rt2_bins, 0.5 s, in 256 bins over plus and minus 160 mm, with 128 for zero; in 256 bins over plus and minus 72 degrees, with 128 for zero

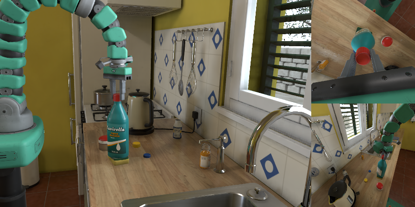R 449 -89 279, 1 -1 -100, -68 73 -1, 34. Camera 291 -1172 496, 28 94 -22, 96 -28 3

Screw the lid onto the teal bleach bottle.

0 127 128 126 128 128 109 199
